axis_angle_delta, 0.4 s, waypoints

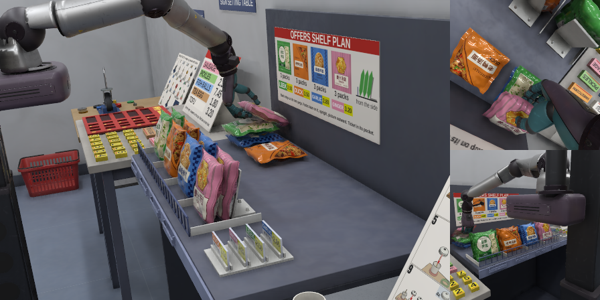R 710 95 119, 77 0 -64, -64 1 -77, 32, tips 15 22 125, 21 69 125, 4 69 125, -13 69 122, -28 70 109. Base. Camera 118 -1545 527, 27 92 -30, 95 -31 -8

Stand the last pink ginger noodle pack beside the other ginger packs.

position: -0.1 0.0 0.3; rotation: -0.12 0.99 0.03 0.8; gripper: 1.3; thumb: 0.3 3.1 -1.1; index: -0.1 -1.5 -0.5; middle: 0.0 -0.8 -0.3; ring: 0.1 -0.6 -0.1; little: 0.0 -0.3 0.0
base: 0.0 0.0 0.0
